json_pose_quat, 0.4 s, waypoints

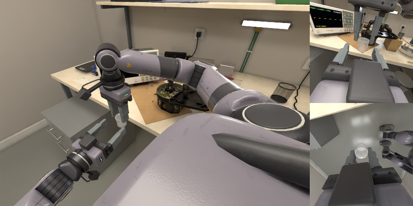R 418 -294 161, 1 0 -100, -100 1 -1, 39. L 417 -254 133, 15 -99 1, -99 -15 -2, 72. Camera 108 -71 492, 46 -65 -61, -82 -58 0
{"right": {"position": [0.418, -0.294, 0.161], "rotation": [0.003, -0.704, 0.710, -0.003], "gripper": 0.039}, "left": {"position": [0.417, -0.254, 0.133], "rotation": [0.458, 0.529, -0.465, 0.542], "gripper": 0.072}}

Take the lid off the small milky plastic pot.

{"right": {"position": [0.418, -0.293, 0.161], "rotation": [0.003, -0.704, 0.710, -0.002], "gripper": 0.028}, "left": {"position": [0.417, -0.266, 0.130], "rotation": [0.457, 0.531, -0.465, 0.541]}}
